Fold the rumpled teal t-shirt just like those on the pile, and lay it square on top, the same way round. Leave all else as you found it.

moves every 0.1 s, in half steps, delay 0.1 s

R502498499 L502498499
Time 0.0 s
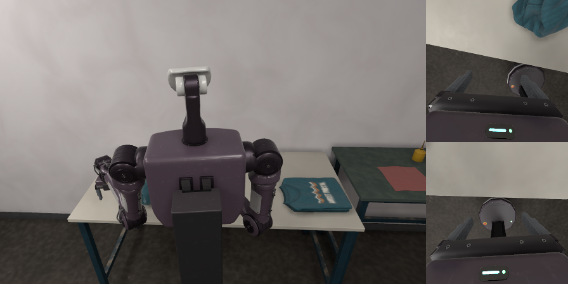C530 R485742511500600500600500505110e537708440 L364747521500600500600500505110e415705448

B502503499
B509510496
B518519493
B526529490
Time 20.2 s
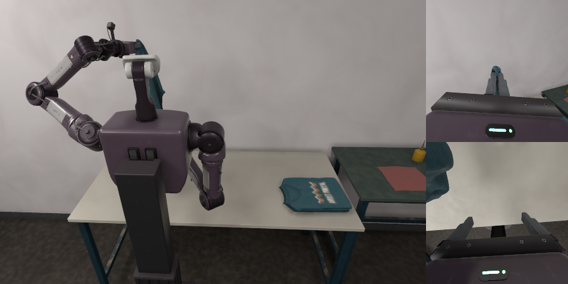C530 R449742552500600500600500493110e493708475 L412568581541509591591500459004e323601514

hold
hold
hold
hold
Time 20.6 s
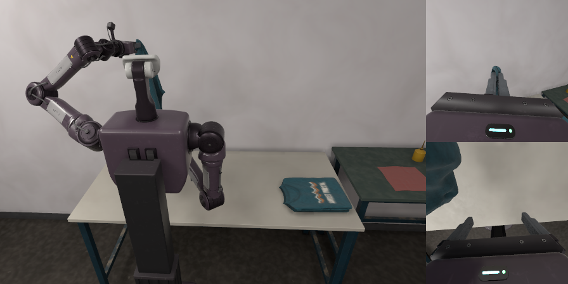C530 R449742552500600500600500493110e493708475 L412568581541509591591500459004e323601514

hold
hold
hold
hold
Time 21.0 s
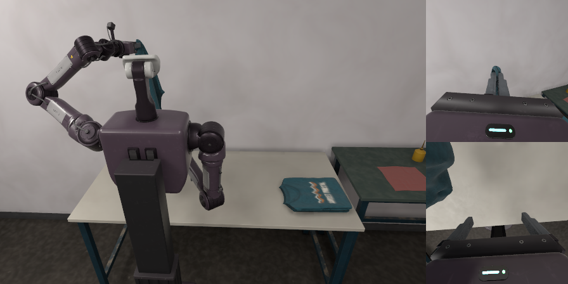C530 R449742552500600500600500493110e493708475 L412568581541509591591500459004e323601514

hold
hold
hold
hold
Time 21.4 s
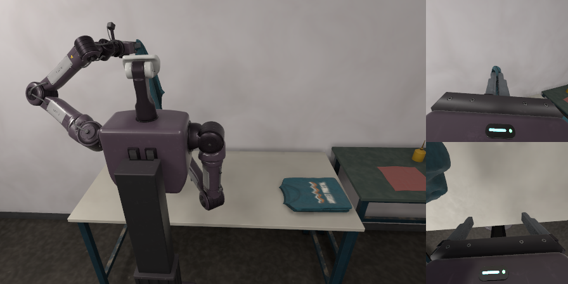C530 R449742552500600500600500493110e493708475 L412568581541509591591500459004e323601514

hold
hold
hold
hold
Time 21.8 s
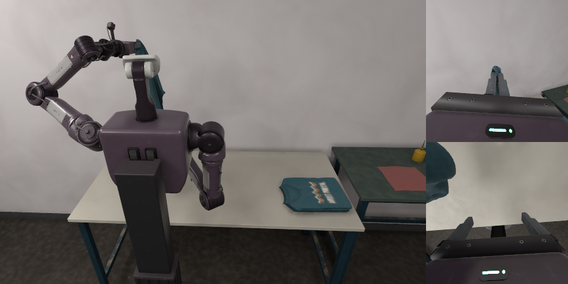C530 R449742552500600500600500493110e493708475 L412568581541509591591500459004e323601514

hold
hold
hold
hold
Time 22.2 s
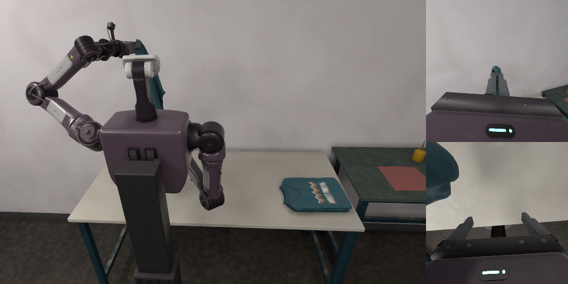C530 R449742552500600500600500493110e493708475 L412568581541509591591500459004e323601514

hold
hold
hold
hold
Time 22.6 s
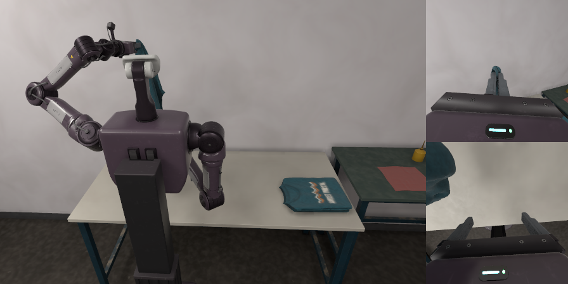C530 R449742552500600500600500493110e493708475 L412568581541509591591500459004e323601514

hold
hold
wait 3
R503500498
R505502501503500501500
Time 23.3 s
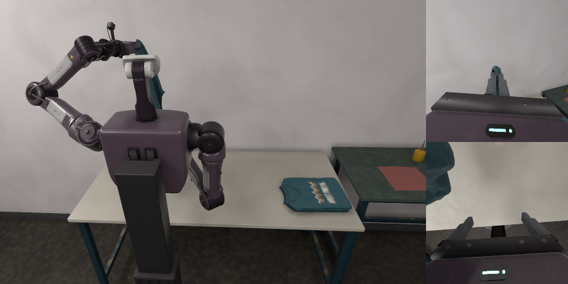C530 R449742552500600500600500493110e493708475 L412568581541509591591500459004e323601514

R514506508505500501500
R522512515510500501500
R528518521513500502500
R536522528515498503500
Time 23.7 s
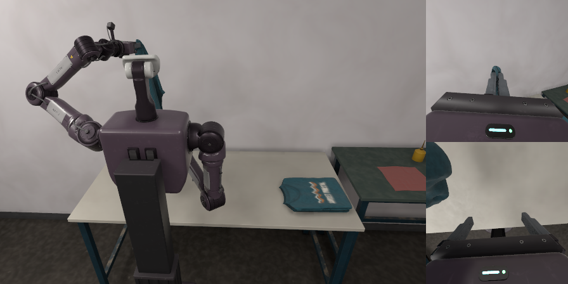C530 R452744555500600505600501493110e496708473 L412568581541509591591500459004e323601514

R547522533520498502500
R553522536524496502500
R560522540529494502500
R567520540532494503500e533496469
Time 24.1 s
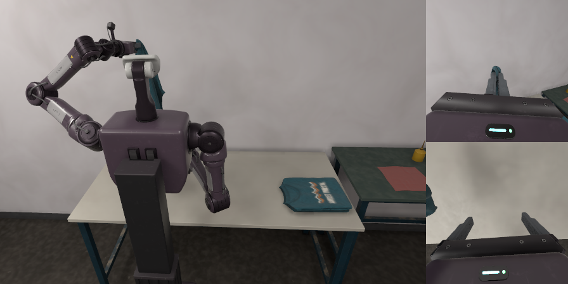C530 R462750563497598521600503496110e502707468 L412568581541509591591500459004e323601514

R573516539532492503500e538494469
R574508536534488503500e542490469
R575500535536486502500e546486467
R576490528536484502500e547482466
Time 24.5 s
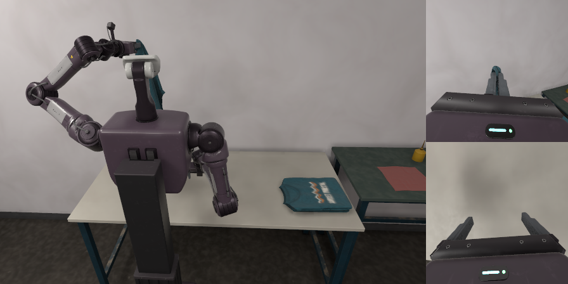C530 R476753571494591541600505503110e508706462 L412568581541509591591500459004e323601514

R572480521537480504500e549480465
R568472514537476504500e549476465
R561464506535474505500e548474468
R552454498535472505500
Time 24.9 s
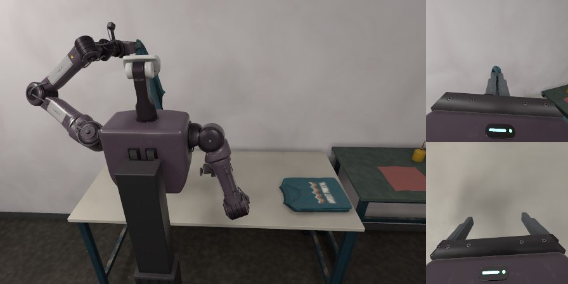C530 R492749576484577562598504520110e519702454 L412568581541509591591500459004e323601514

R544446489533468506500
R535438480530466508500
R525434472528466509500
R519432464527466510500
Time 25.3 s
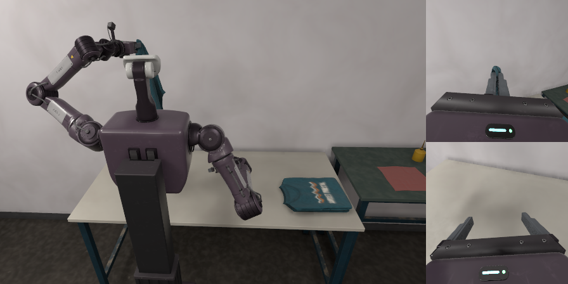C530 R502738574465559573590501543110e530694447 L412568581541509591591500459004e323601514

R512430456522464510500
R505428453519464512500
R502428451517466513500
R499432450514468513500
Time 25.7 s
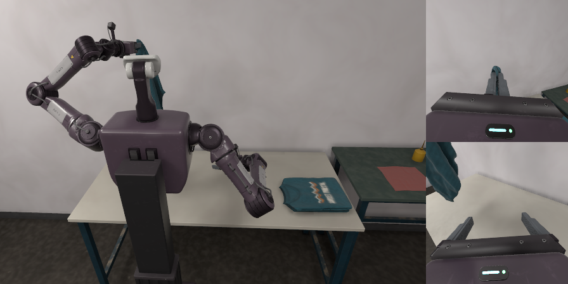C530 R505720563439541568574498568110e540684442 L412568581541509591591500459004e323601514

R498434448510470513500e535464496
R497438451508472514500e534464499
R496442456508474514500e526470501
R496448461507478512500e521476504
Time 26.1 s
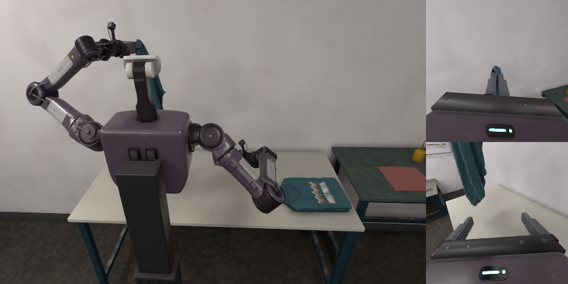C530 R505708554423531556559499581110e545678440 L412568581541509591591500459004e323601514

R496458465503482510500e518480503
R498466471502486508500e515484503
R497472479503488505500
R498480485502492503500
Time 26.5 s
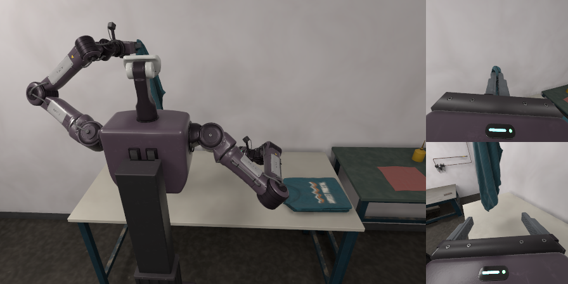C530 R505698546414523545546500589110e550673440 L412568581541509591591500459004e323601514

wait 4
R498498497
hold
R498498497
R498498497
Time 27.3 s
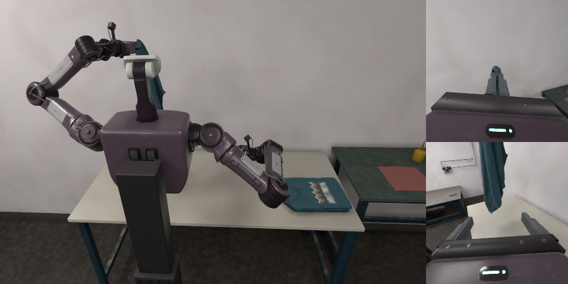C530 R504696545412521543544500590110e550672440 L412568581541509591591500459004e323601514

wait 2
L498498497500506500500
L501498497502510499500
L501498497502516499500
L498498497502522499500
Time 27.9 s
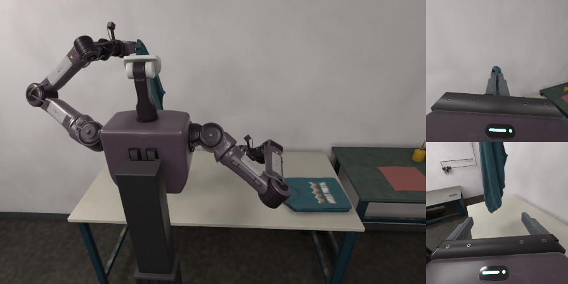C530 R505696545412521543544500590110e550672440 L413568581544509589590500456004e322603514

L498496497502524499500
L500496496500524500500
L501498495500524500500
L503498494502522499500
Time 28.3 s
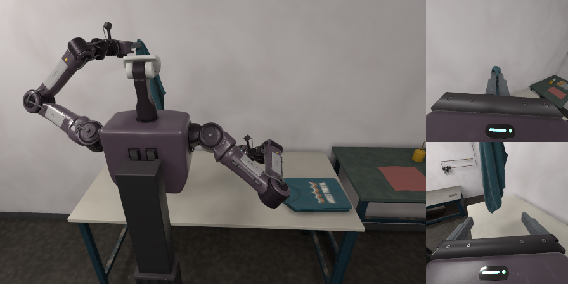C530 R504696545412521543544500590110e550672440 L413568581558509581581500441004e318609512

L503496494502522499500
L501496495502524499500
L501498495500524500500
L500500493500522500500
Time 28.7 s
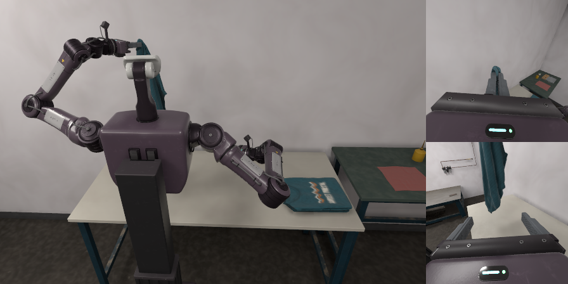C530 R504696545412521543544500590110e550672440 L414567581573509568568500427004e316615510

L502500492502522499500
L502498492502524499500
L502496492500524500500
L502498492500524500500
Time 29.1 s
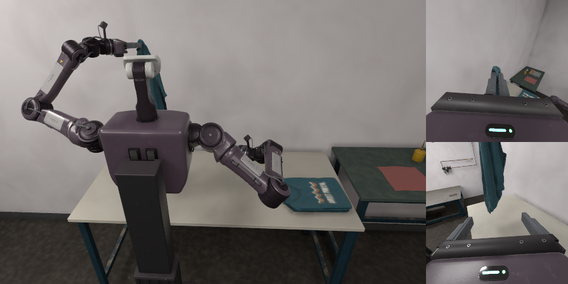C530 R504696545412521543544500590110e550672440 L414567580582508556556500417004e315617510

L504498491500522500500e498502501
L503498489500522500500
L502498487502524499500
L500498488500524500500
